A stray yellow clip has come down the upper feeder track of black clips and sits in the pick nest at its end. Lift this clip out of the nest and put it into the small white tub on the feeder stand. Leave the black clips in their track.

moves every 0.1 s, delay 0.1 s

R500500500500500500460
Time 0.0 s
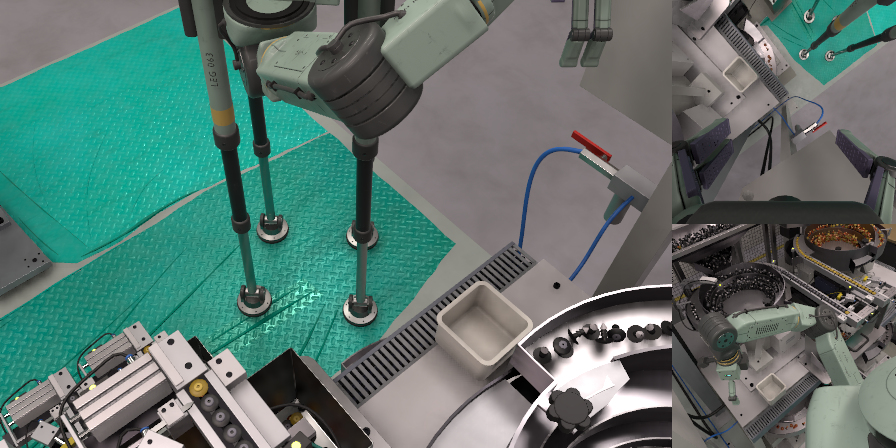C553 R573634429501600501500499600120e506617385

R497500497500505498460
R493500491500512495460
R488500485500520491460
R484501481501527488460e455499487
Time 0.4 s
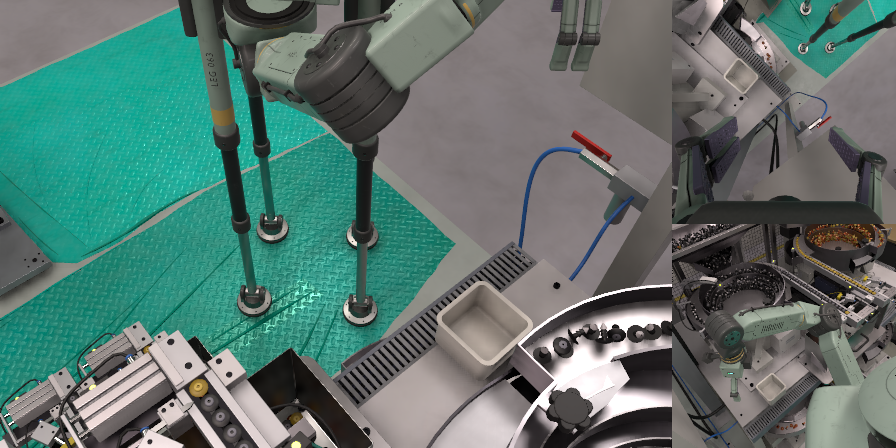C553 R571634427507600500512499599104e503617384

R480501477502533486460e445499487
R477500473502537484460e439502489
R475500472504538484460e439505493
R475501474505539484467e439507497
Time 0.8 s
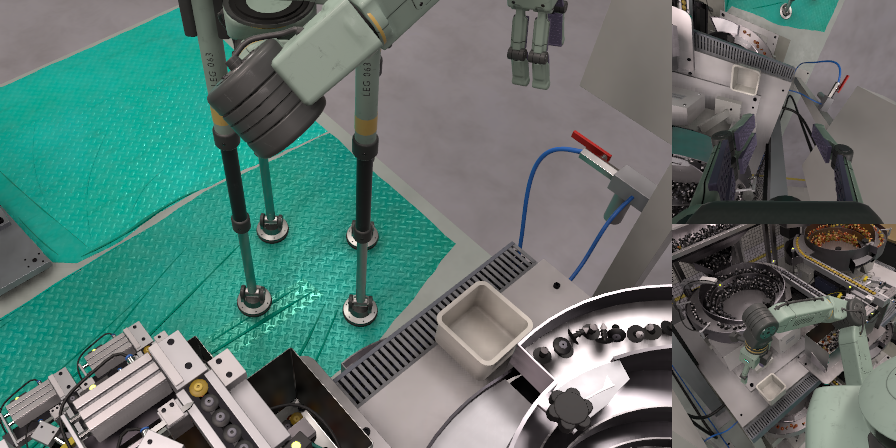C553 R562634417527596494557489581067e481617379

R475501474506539484500e442507501
R475502474507539484500e444509504
R474502473508538484500e447509508
R473502473509538485500e450508512
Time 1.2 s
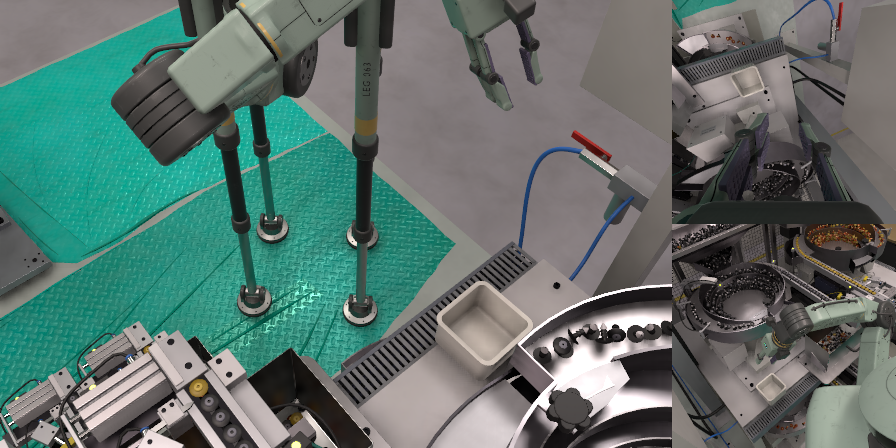C553 R552635405543588482586465536039e456620379

R472502472510539486500e453507515
R471503471511539487500e457506518
R471503470512538488500e462504520
R473502469513538489500e467501521
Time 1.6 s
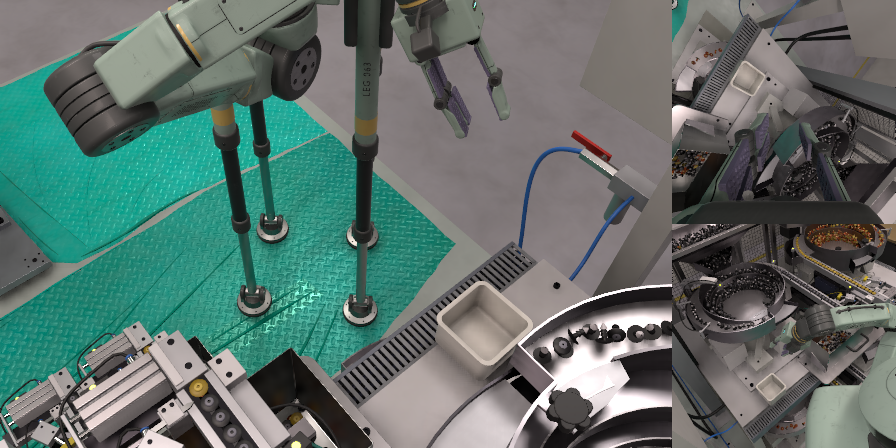C553 R538636392547582467578444473039e431624387

R473502469513538489500e472499521
R472502468513538489500e476501518
R470503469512537489500e482510509
R468505469512537488500e482512509
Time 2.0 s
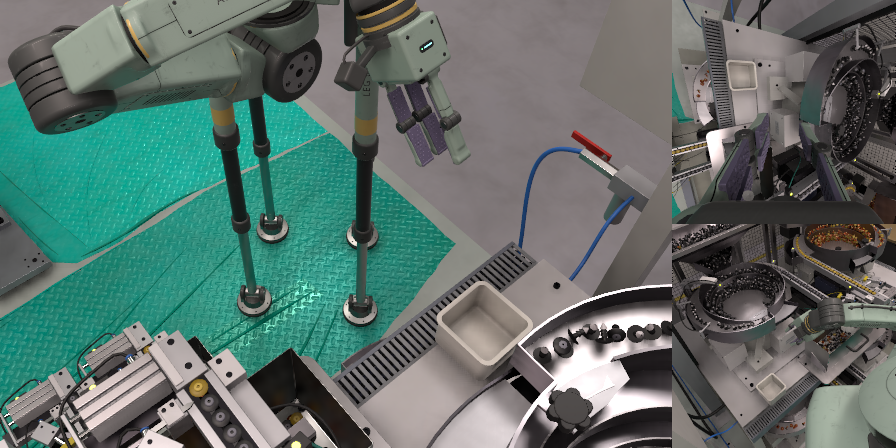C553 R527637380541582459545443431039e422625394

R467506469511537488500
R466505468510538487500
R466504470510537488500
R465504470511537489500e486494521
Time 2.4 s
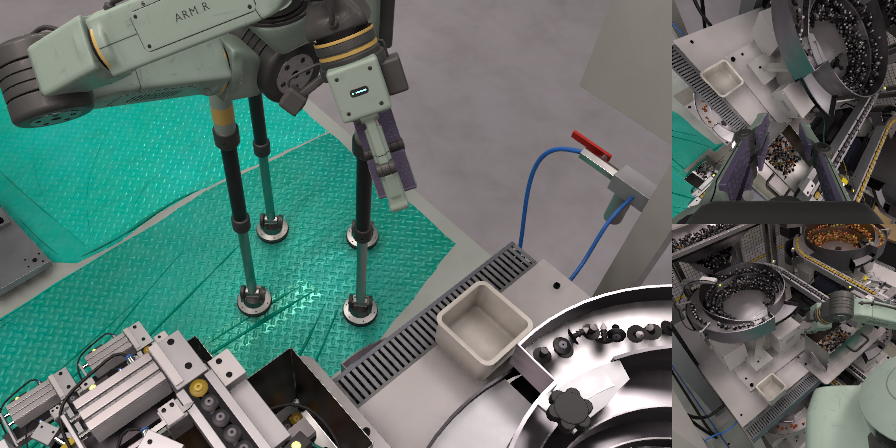C553 R511639365531582452483455412039e411629401

R465504470512536491500e491490519
R466505470513536493500e497488514
R466506470514536494500e501487509
R465506470514535495500e503487506
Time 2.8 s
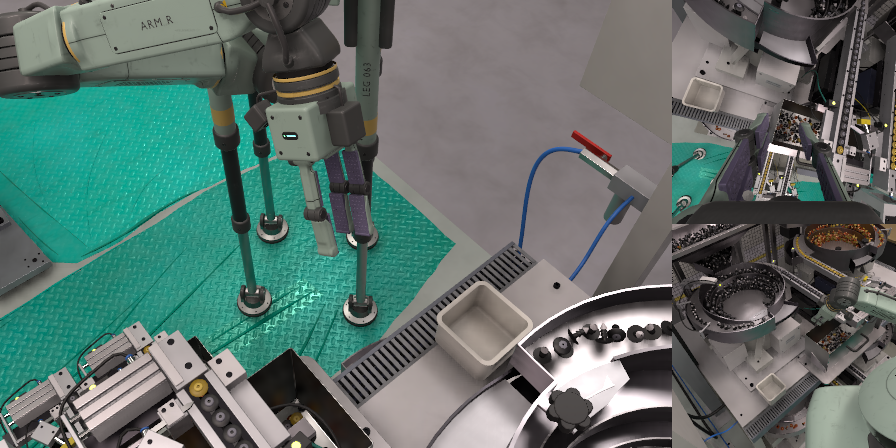C553 R498641353518588455440474425039e409626407

R464506469514534495500e506488503
R463507467514533496500e508499491
R463509466513532496500e508507484
R463512466512531496500
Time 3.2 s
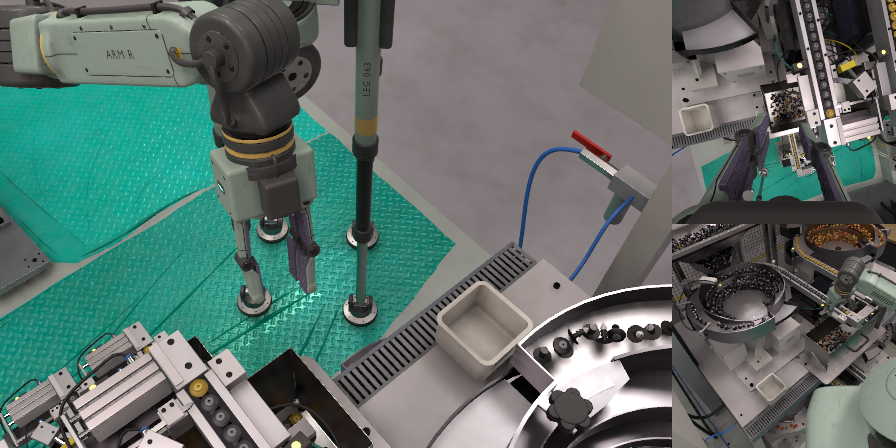C553 R482644340505595470408492460039e411623407

R465514469510527497500
R470516472507521498500
R476519475504514499500
R483520480
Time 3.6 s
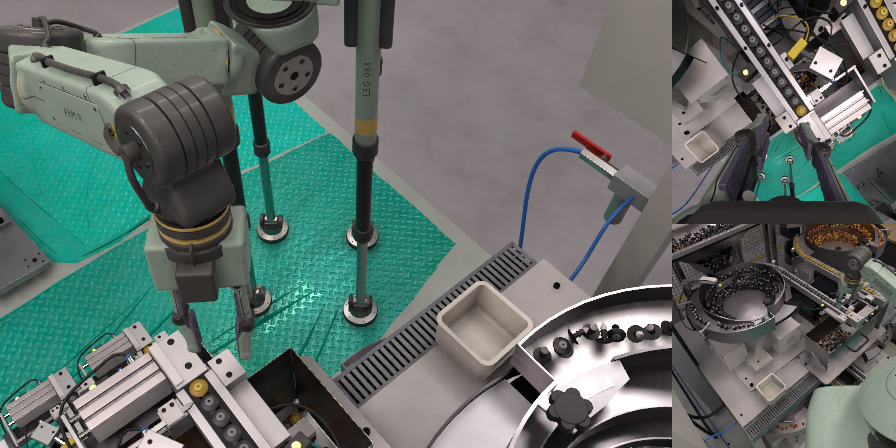C553 R466652326501598483400500498039e414626401

R491517488e497507498
R496512496
R499506500
hold
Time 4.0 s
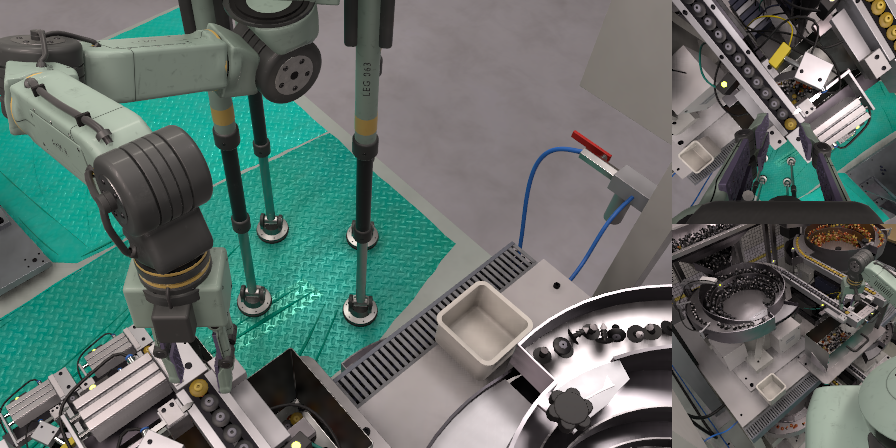C553 R464657323500598483400500498039e413629400

R501501500500500500500
hold
R500500500
R498503499
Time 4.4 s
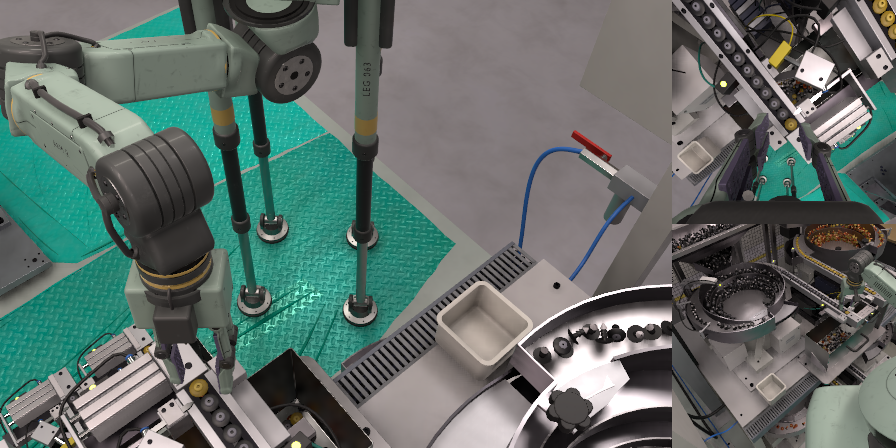C553 R464657323500598483400500498039e412629400

R494509498
R493513498
R494513498
R496510499
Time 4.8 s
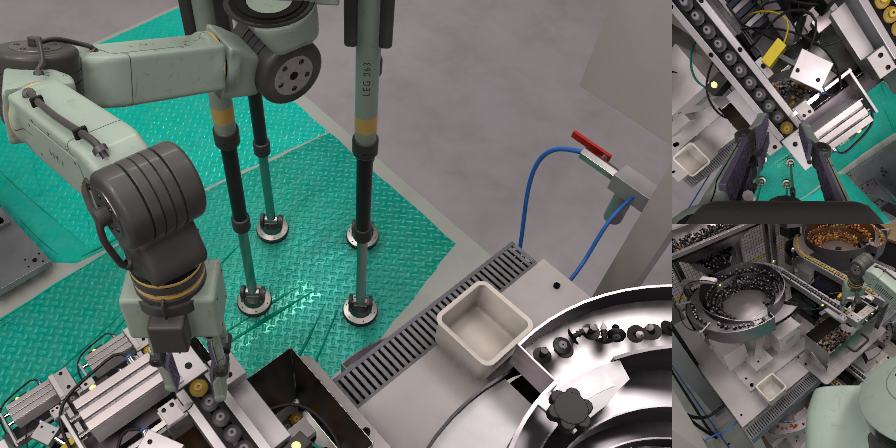C553 R462661322500598482400500498039e411631401

R497507499
R498504500
hold
hold
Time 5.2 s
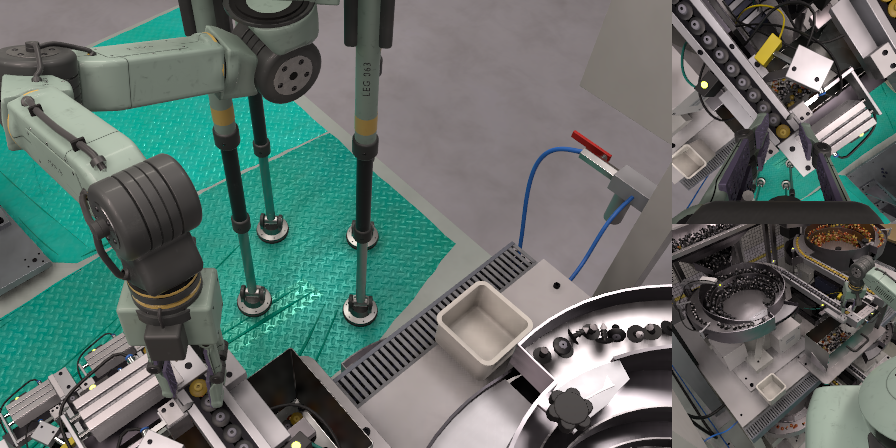C553 R461664322500598483400500498039e410633401

R501500500500500500476
R501501500
R501503500
R500504501
R500504501
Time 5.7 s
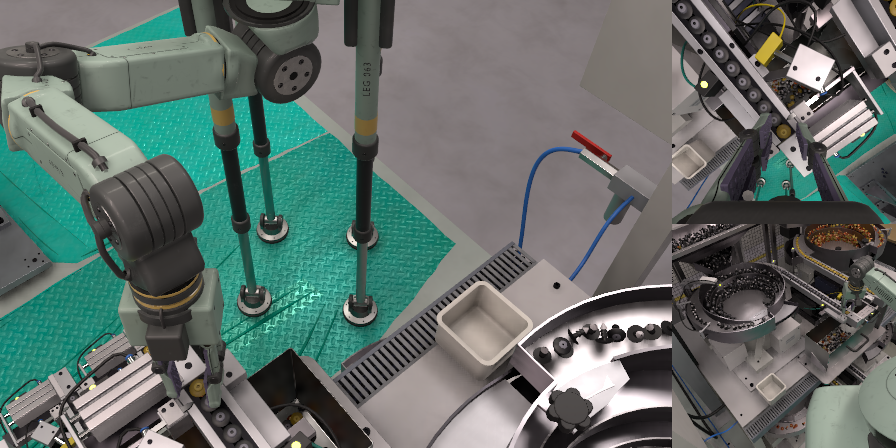C553 R461664322500598483400500498028e410633401

R500503501
R501502500
R500502500
R500502500
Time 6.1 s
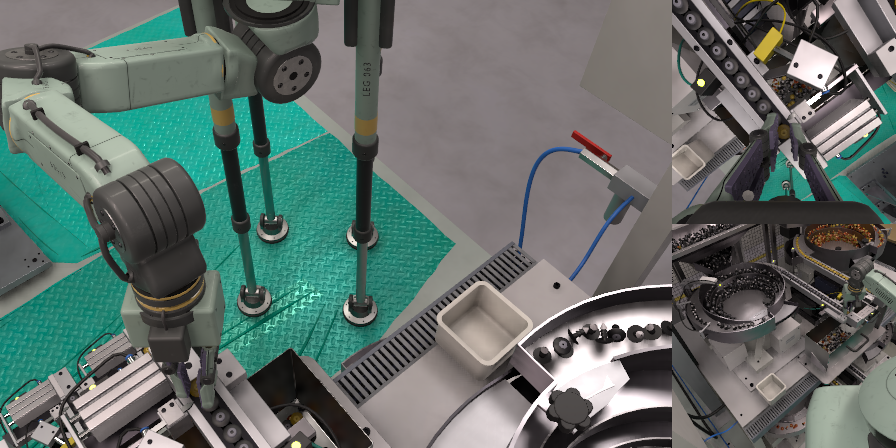C553 R461666322500598483400500498015e409634401

R500503500e500498501
R500503499
R500500500
hold
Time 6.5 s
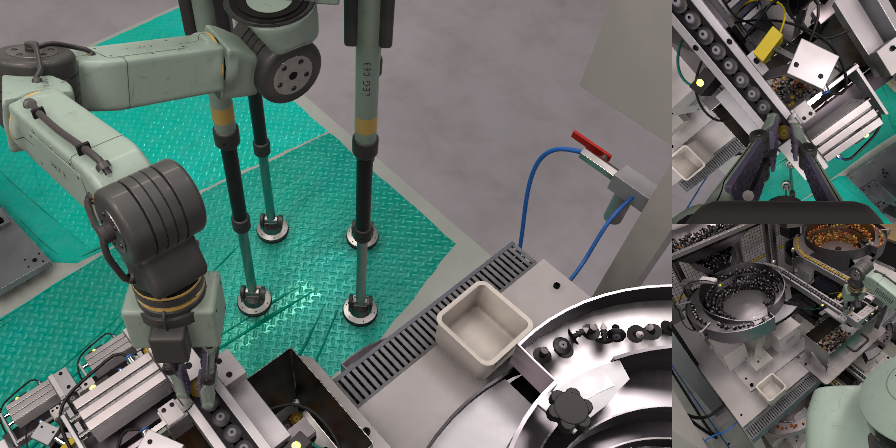C553 R461666322500598482400500498015e409634401

hold
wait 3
R500502499
R500503499500500500494
hold
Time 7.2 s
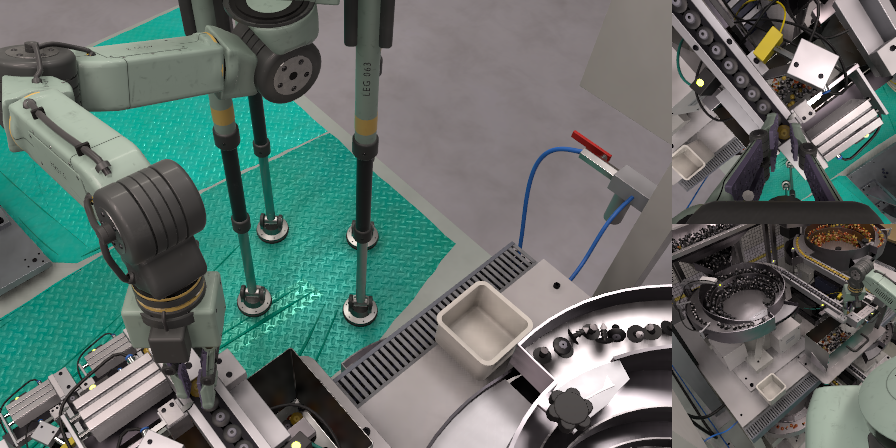C553 R461666322500598483400500498015e409634401

R501503499
hold
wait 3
R500500499
R500498499
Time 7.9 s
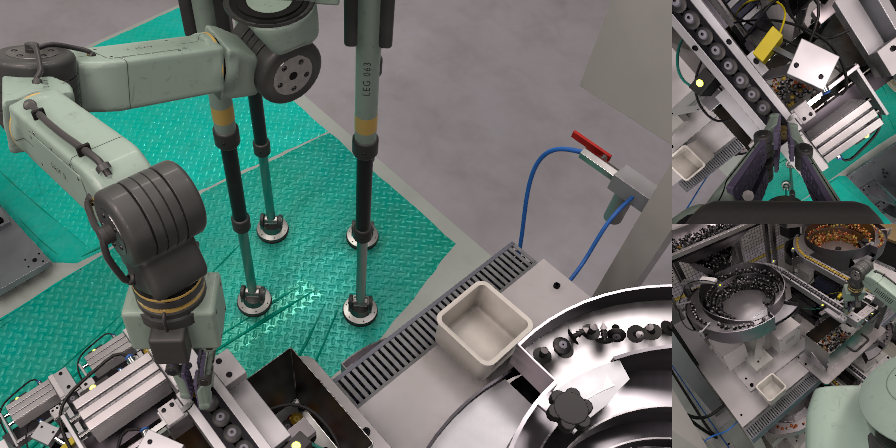C553 R461666322500598483400500498008e409634401

R500495499
R501492500
R500492500
R500494500500500500503
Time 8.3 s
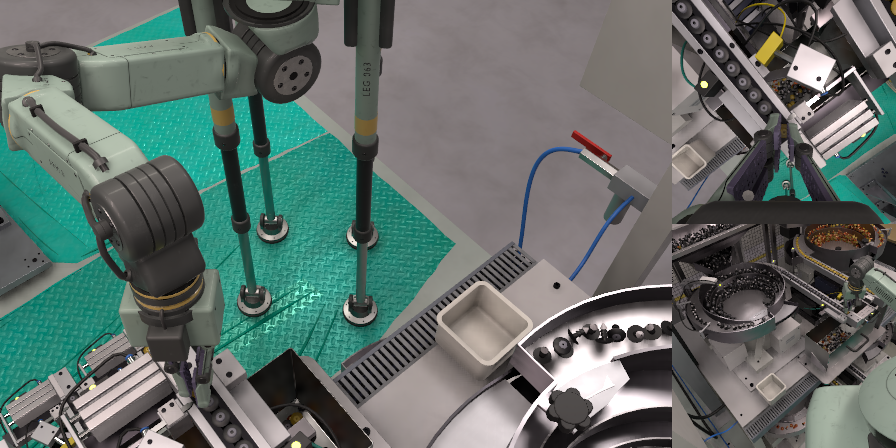C553 R461664322500598483400500498007e410633401

R500495500500500500503
R500495501
R500495501500500500497
R500496501
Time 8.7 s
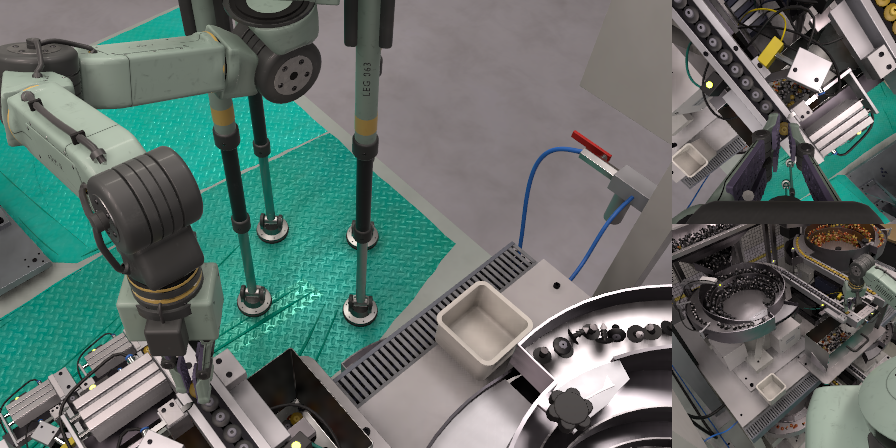C553 R461661322500598482400500498010e410632401

hold
R500499500
hold
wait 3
R500501500500500500510
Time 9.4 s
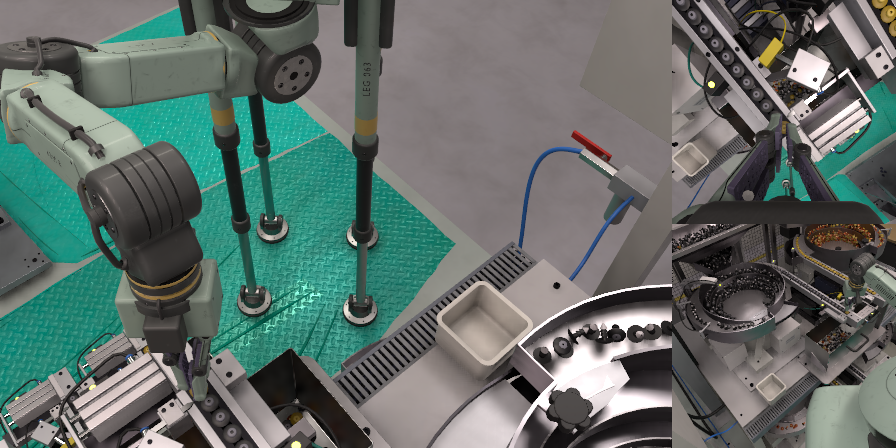C553 R461660322500598483400500498005e411631401

R500504499
R500506499
R500506499
R500505499
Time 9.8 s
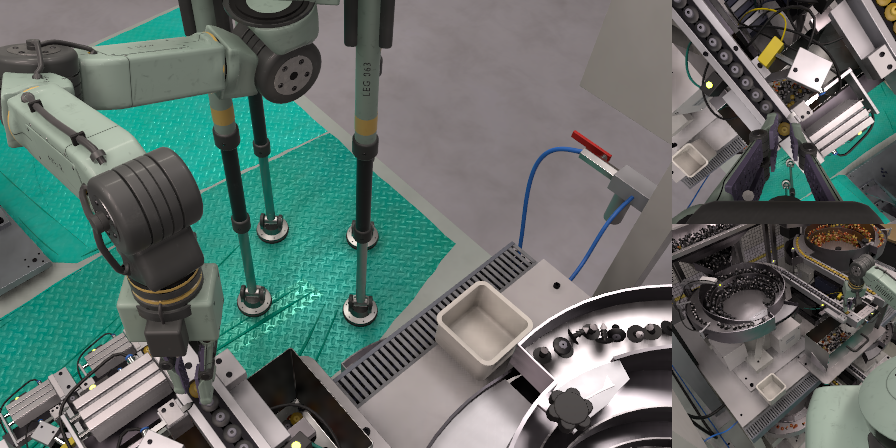C553 R461662322501598483400500498015e410632401

R500505499
R500506500
R500506500
R500504500
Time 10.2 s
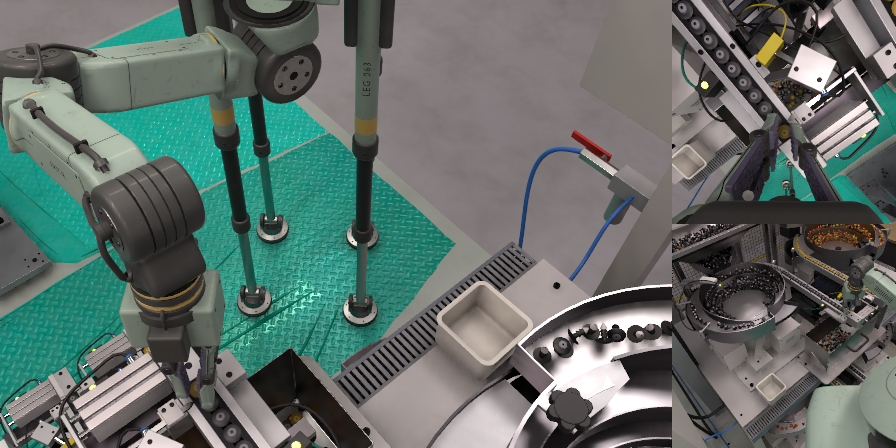C553 R461665322500598483400500498015e410634401

R500503500
hold
R500501500
R501501500
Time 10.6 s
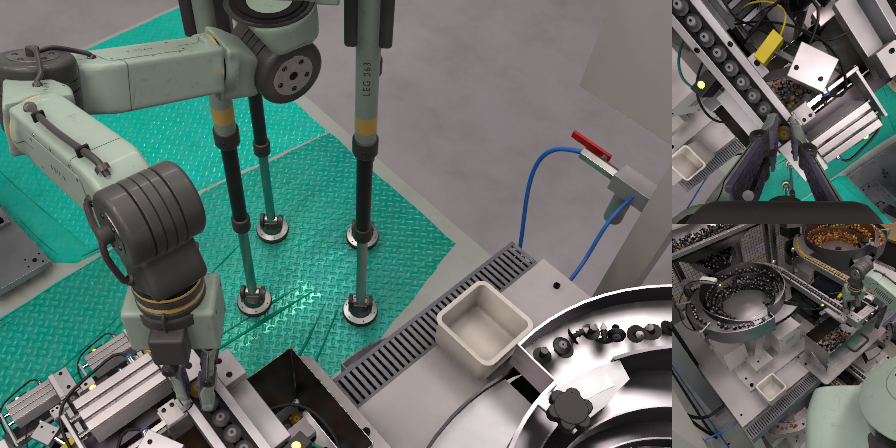C553 R461666322500598483400500498015e409634401

R501502500
R500502500
R500502500
R500502500
R499503499
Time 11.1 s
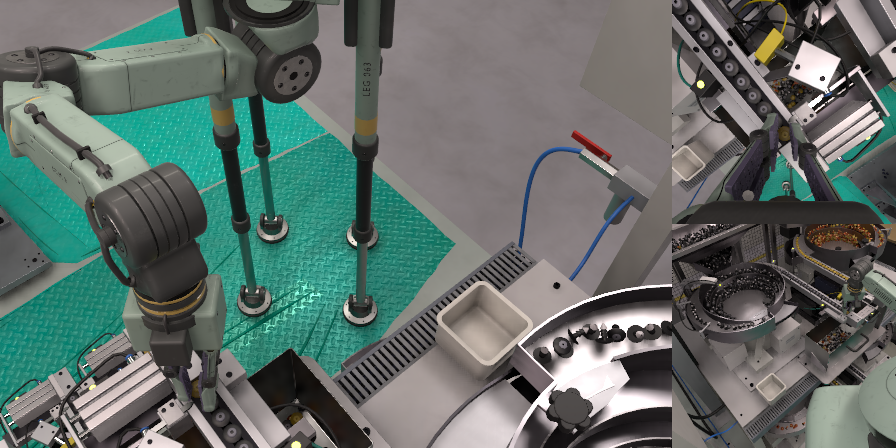C553 R461666322500598482400500498015e409635401

R500500500
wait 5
R500502500
R500503500500500500494
hold
hold
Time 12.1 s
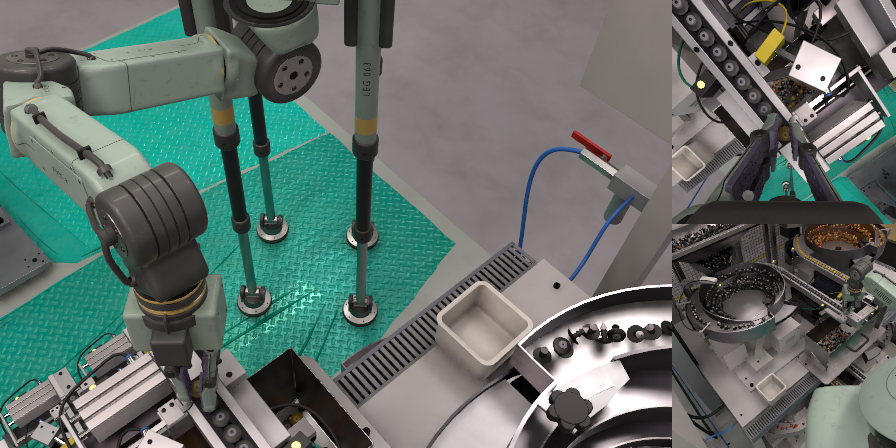C553 R462666322501598482400500498013e409635400

hold
hold
R500503499
hold
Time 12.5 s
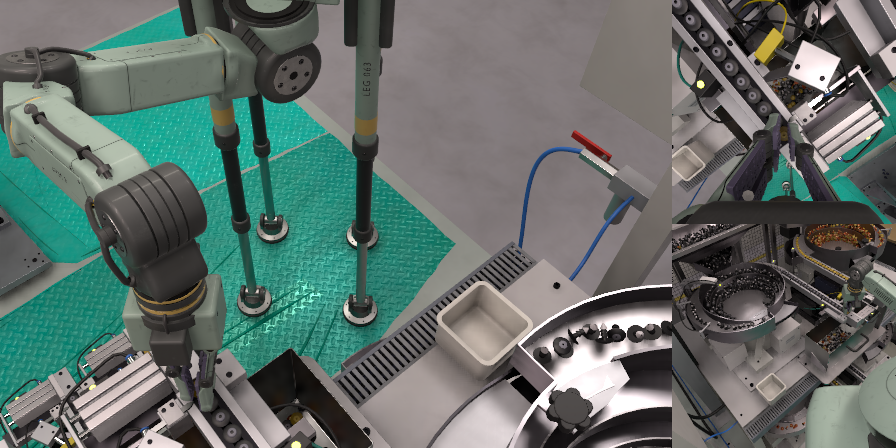C553 R461666322501598482400500498009e409635400

hold
R499501500
R499499500
R500496499
R501493499
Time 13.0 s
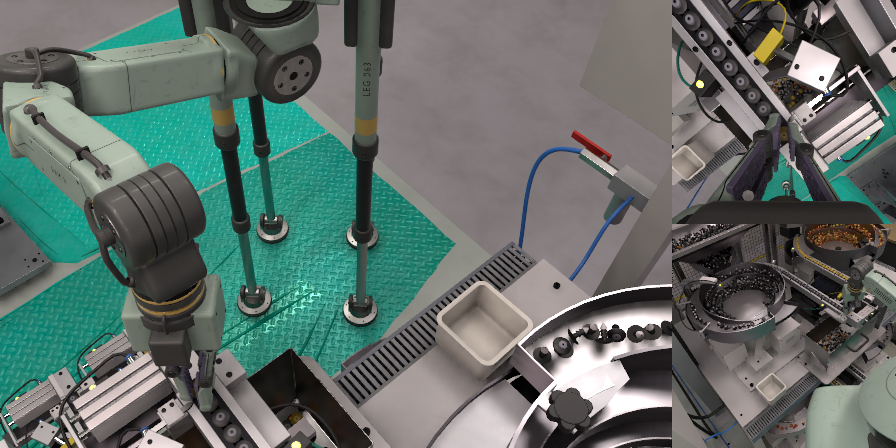C553 R461666322501598483400500498009e409635401

R500493500
R499494500500500500497
R499495500
R500495500
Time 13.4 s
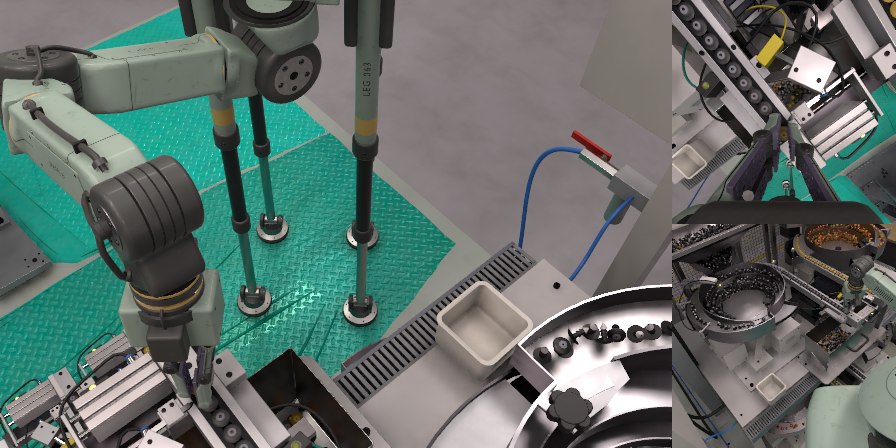C553 R461663321501598483400500498009e410634400

R500495500
R500495500500500500506
hold
R500501500
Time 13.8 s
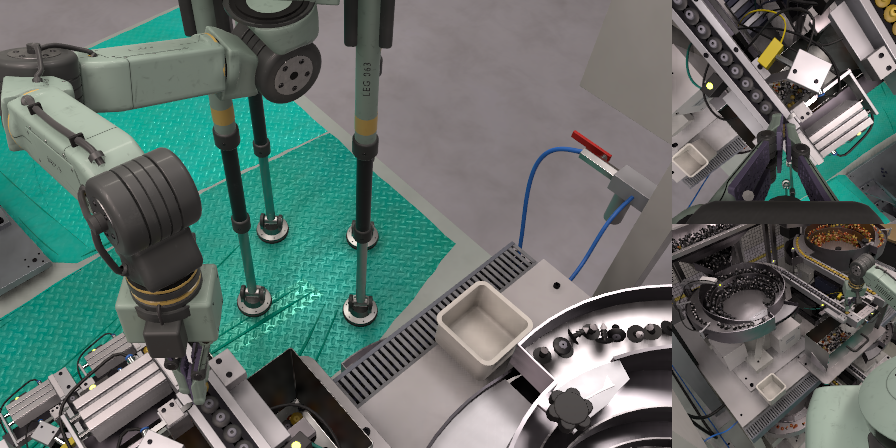C553 R461661321501598483400500498003e411633400

hold
hold
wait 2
R500501500500500500509
R500503501
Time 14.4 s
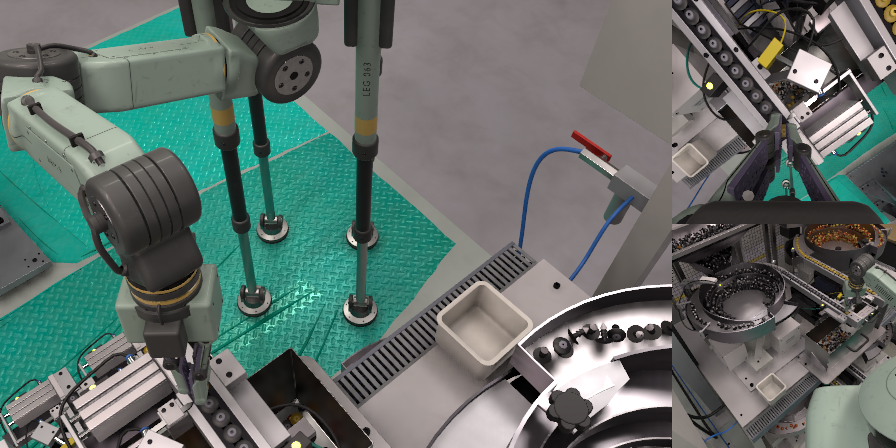C553 R461662321501598483400500498005e410633400

R500506501
R500506501
R500506500
R500505500
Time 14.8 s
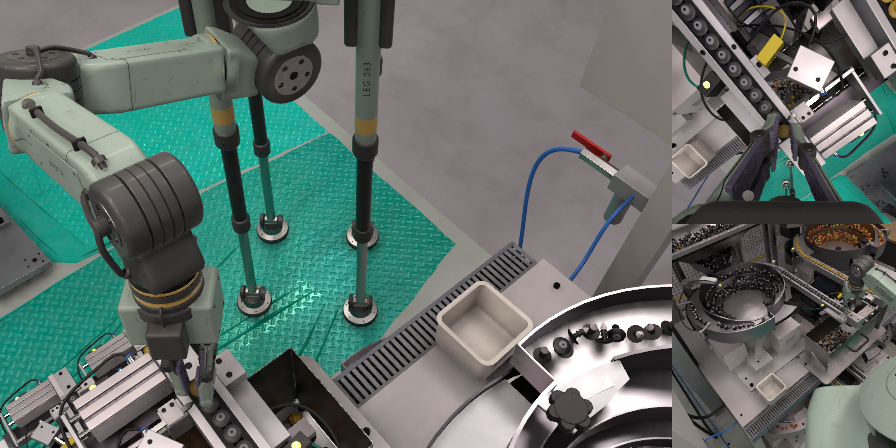C553 R461663322501598483400500498014e410634400

R500505501501499500500
R500504501
R500503500500500500500
hold
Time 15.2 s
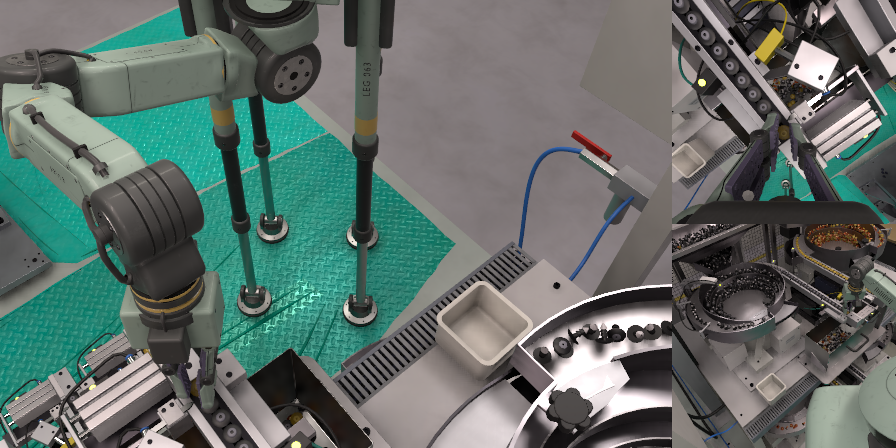C553 R461665322501599483400500497014e409635400

R499501500
R499502500
R500503501
R500500500
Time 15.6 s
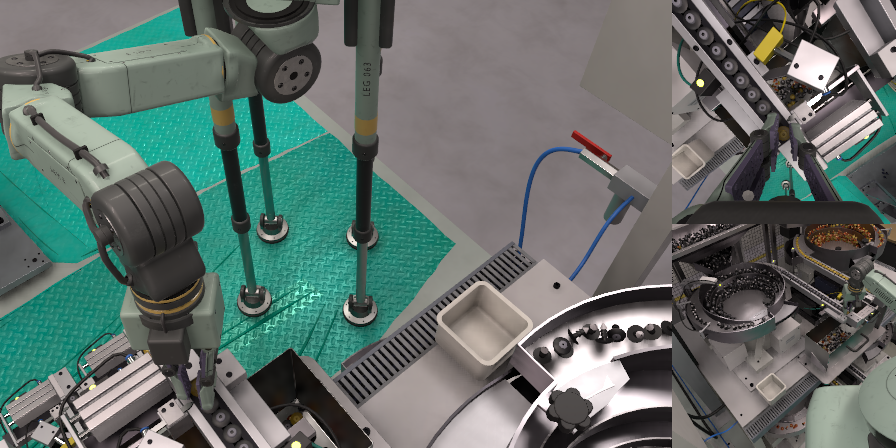C553 R461666322501599483400500497014e409636400

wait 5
R500502500
R500503500500500500495
hold
hold
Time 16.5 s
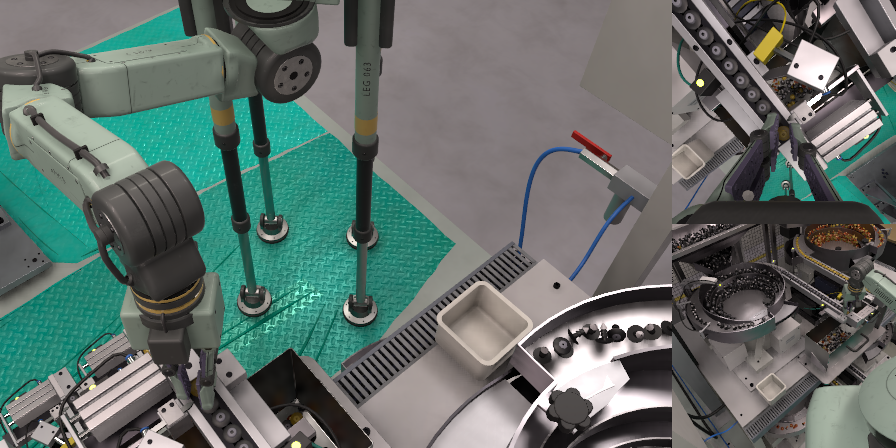C553 R461666322501599483400500497014e409636400

hold
R501502500500500500497
hold
hold
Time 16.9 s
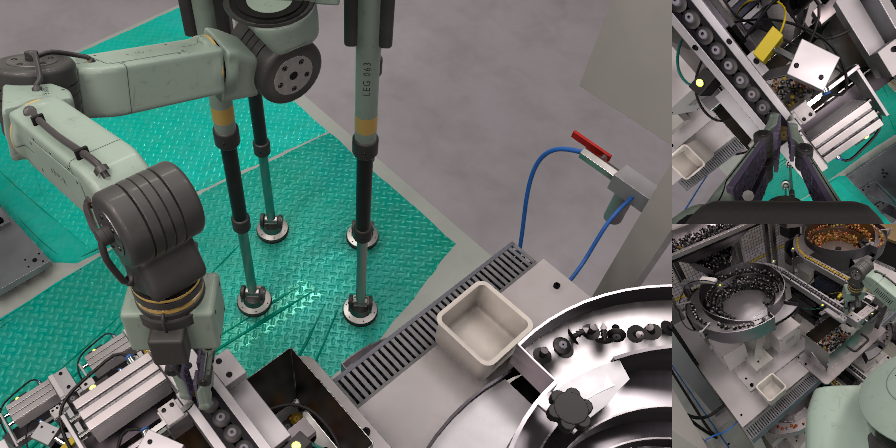C553 R461666322501599483400500498008e409636400

hold
R498503500501500500508
R500500500500500500500
hold
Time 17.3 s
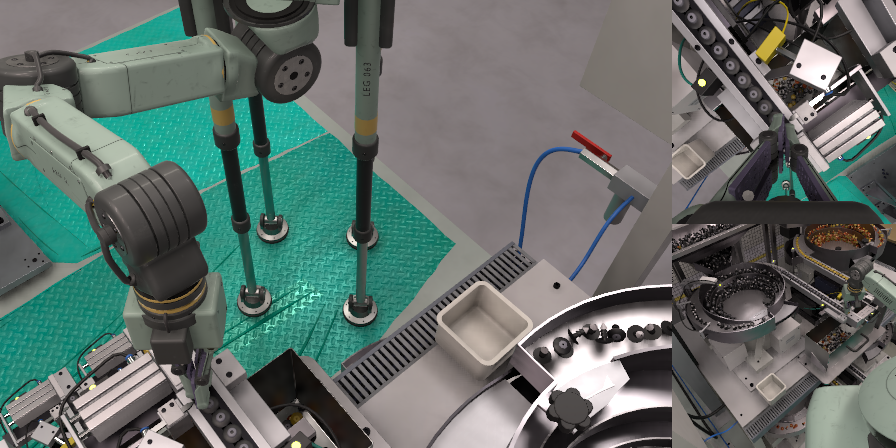C553 R461666322501599483400500497002e409636400

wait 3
R500501500
R500502500
R500502499
hold
R501502498
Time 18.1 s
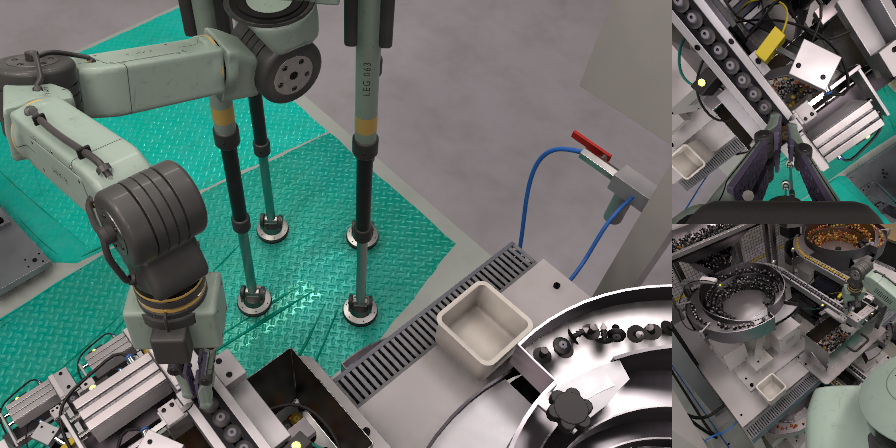C553 R462666322501598483400500497007e409636400

R501502497
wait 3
R500501499
R500499500
R500499500
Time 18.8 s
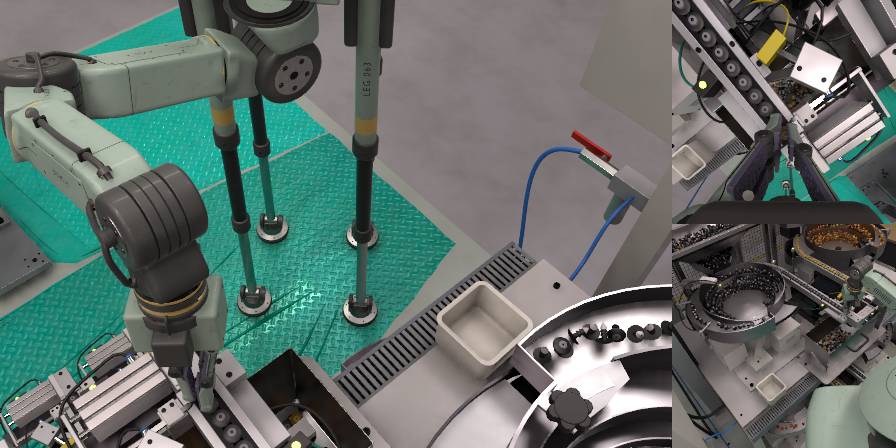C553 R462666321501599483400500497007e410636399

R500499500500500500506
R499499500500500498500
R498500500500499496500
R498501500
